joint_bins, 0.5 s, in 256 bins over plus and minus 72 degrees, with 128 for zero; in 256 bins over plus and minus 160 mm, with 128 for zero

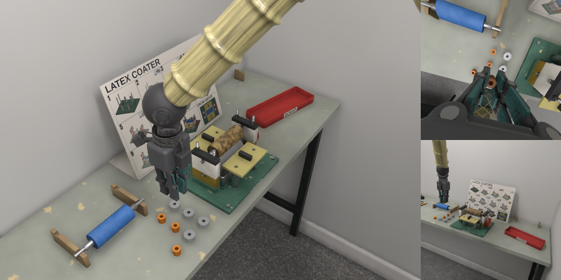R joints 143 3 13 104 -16 -42 36, 736 -133 156, 0 -1 -100, -27 -96 1, 15. Torso joints 604. Base. Camera 432 397 792, 29 -72 -63, -93 -37 0

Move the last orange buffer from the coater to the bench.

111 119 129 122 129 140 134 0 128 128 128 128
